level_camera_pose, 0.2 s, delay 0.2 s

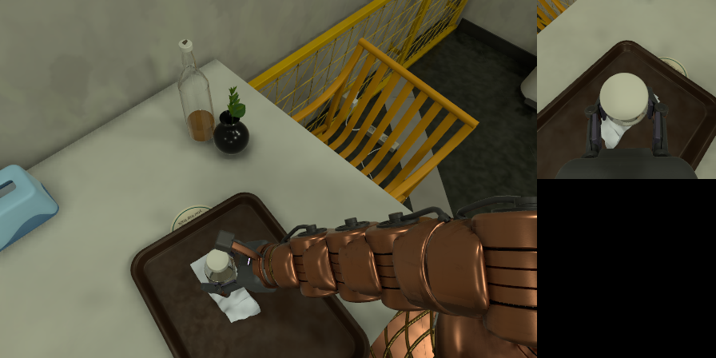R -73 630 185, -73 67 14, 18 0 98, 52. Camera 718, 3 86 52, 100 -4 0
R482658296427567514518500598052

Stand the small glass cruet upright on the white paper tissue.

R482658296427567514518500598044
